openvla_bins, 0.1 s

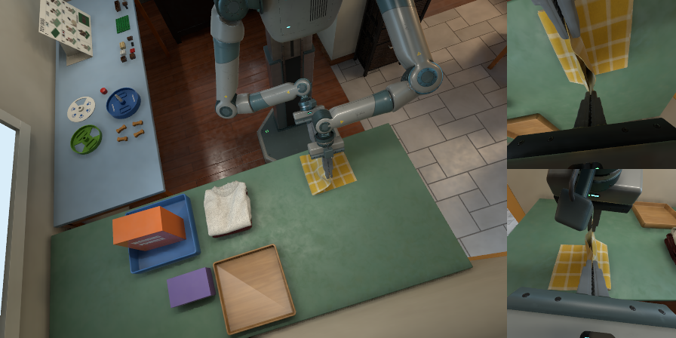R 275 -100 1221, 27 92 28, -96 25 12, 2. L 313 23 1160, 25 75 62, 96 -25 -8, 2. Base. Camera 1244, -16 -37 -91

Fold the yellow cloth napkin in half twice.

127 128 128 128 128 128 0 127 128 128 128 128 128 6 128 127 128
